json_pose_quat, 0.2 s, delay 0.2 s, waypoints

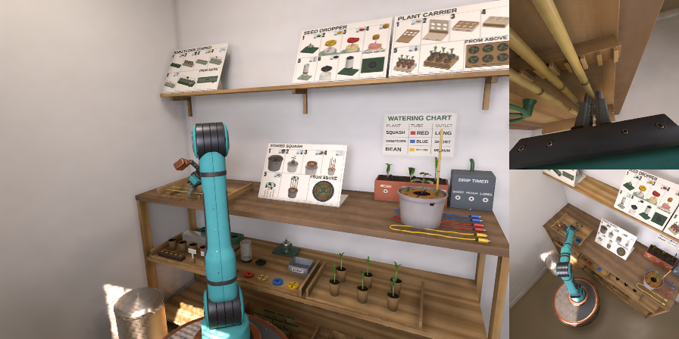R 506 482 31, 0 61 -79, -100 1 0, 6. Base. Camera -769 -604 501, 86 46 -22, 47 -88 -5
{"arm": {"position": [0.506, 0.482, 0.031], "rotation": [0.230, -0.666, 0.672, 0.229], "gripper": 0.006}, "base": [0.000, 0.000, 0.000]}

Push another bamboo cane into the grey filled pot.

{"arm": {"position": [0.506, 0.482, 0.041], "rotation": [0.230, -0.664, 0.674, 0.227], "gripper": 0.000}}
